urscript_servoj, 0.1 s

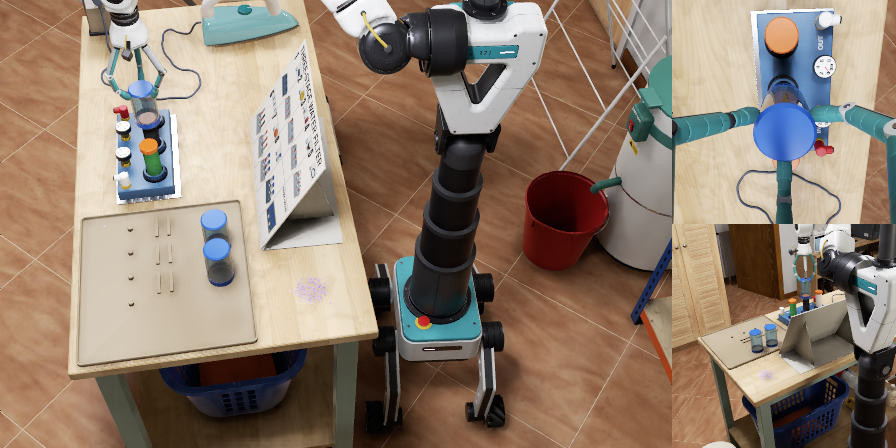R joints 32 146 -117 89 -20 49 -164, -146 -747 1088, 0 -1 -100, -43 -90 1, 53, tips 0 -32 199, 29 17 199, -28 16 199. Torso joints 454. Base. Camera 1321 -378 2414, -62 4 -78, 5 100 1
servoj([0.5639, 2.5431, -2.0405, 1.5487, -0.3417, 0.8481, -2.8668])
rq_move(178)
set_thumb([0.000, -0.032, 0.199])
set_index([0.029, 0.017, 0.199])
set_middle([-0.028, 0.016, 0.199])
set_torso([0.454])
set_base([0.000, 0.000, 0.0000])

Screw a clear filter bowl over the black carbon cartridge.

servoj([0.6170, 2.4830, -2.0885, 1.5521, -0.3602, 0.7696, -2.8529])
rq_move(200)
set_thumb([0.000, -0.017, 0.196])
set_index([0.007, 0.004, 0.193])
set_middle([-0.007, 0.004, 0.193])
